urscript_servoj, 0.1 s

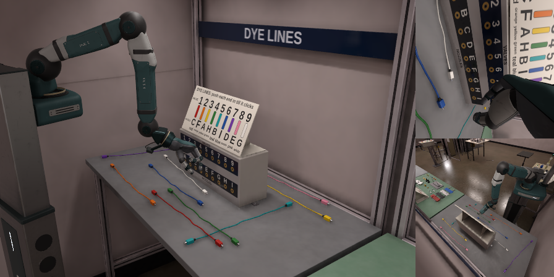R joints 49 62 118 -56 -53, 388 -407 144, -7 -65 -76, 99 -16 4, 13, tips 15 27 125, 15 66 125, 6 44 74. Torso joints 904. Base. Camera -563 -1334 737, 70 63 -34, 67 -74 -1
servoj([0.8585, 1.0875, 2.0672, -0.9687, -0.9287])
rq_move(220)
set_thumb([0.015, 0.027, 0.125])
set_index([0.015, 0.066, 0.125])
set_middle([0.006, 0.044, 0.074])
set_torso([0.904])
set_base([0.000, 0.000, 0.0000])

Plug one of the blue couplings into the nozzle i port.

servoj([0.8784, 1.2667, 1.9358, -1.0361, -0.9779])
rq_move(219)
set_thumb([0.015, 0.026, 0.125])
set_index([0.015, 0.067, 0.126])
